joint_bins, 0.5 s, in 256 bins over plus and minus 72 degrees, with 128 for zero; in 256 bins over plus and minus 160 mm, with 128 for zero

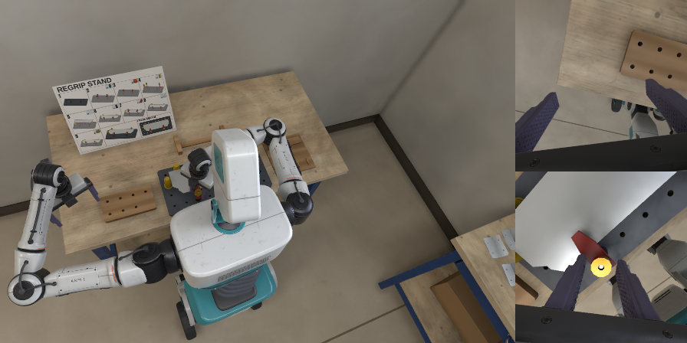R joints 89 14 -86 114 -90 93 -26, 322 5 72, 1 1 -100, -80 -60 -1, 44. L joints 60 81 -35 113 96 -114 52, 354 422 169, 1 0 -100, 35 -94 0, 128. Torso joints 360. Base. Camera -234 197 1328, 39 -32 -87, -40 -90 15

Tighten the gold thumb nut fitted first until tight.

128 128 128 128 128 128 128 68 128 128 128 128 128 128 128 255 128 128 128 128
